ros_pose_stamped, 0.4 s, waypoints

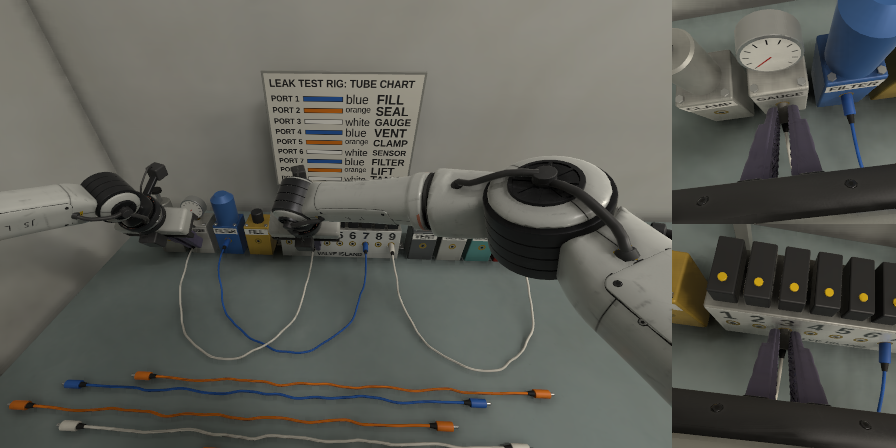R 658 53 60, 55 -2 -83, -5 -100 0, 12. L 669 340 59, 55 -2 -84, -4 -100 0, 11. Base. Head 0 38. Camera 156 0 514, 79 0 -62, 0 -100 0
right_pose: {position: {x: 0.6581, y: 0.0528, z: 0.0600}, orientation: {x: 0.957, y: -0.024, z: 0.290, w: 0.005}}
right_gripper: {position: 0.0115}
left_pose: {position: {x: 0.6690, y: 0.3405, z: 0.0587}, orientation: {x: 0.958, y: -0.020, z: 0.285, w: 0.004}}
left_gripper: {position: 0.0111}
base: {forward: 0.0000, left: 0.0000, turn_left: 0.000}
head: {pan: -0.001, tilt: 0.665}

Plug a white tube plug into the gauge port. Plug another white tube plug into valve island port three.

right_pose: {position: {x: 0.6562, y: 0.0529, z: 0.0583}, orientation: {x: 0.958, y: -0.023, z: 0.285, w: 0.005}}
right_gripper: {position: 0.0265}
left_pose: {position: {x: 0.6679, y: 0.3396, z: 0.0587}, orientation: {x: 0.959, y: -0.021, z: 0.284, w: 0.005}}
left_gripper: {position: 0.0261}
head: {pan: 0.001, tilt: 0.665}
